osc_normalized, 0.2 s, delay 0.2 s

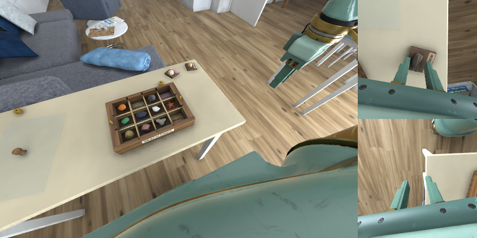R 321 -415 979, 0 0 -100, -19 98 0, 35. L 359 635 833, -1 1 -100, -92 38 1, 31. Base. Camera 184 -27 1229, 46 -20 -86, -40 -92 0

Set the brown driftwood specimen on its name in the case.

[0.000, 0.000, 0.000, 0.000, 0.000, 0.000, 0.37, 0.000, 0.000, 0.000, 0.000, 0.000, 0.000, 0.43, 0.000, 0.000, 0.000]
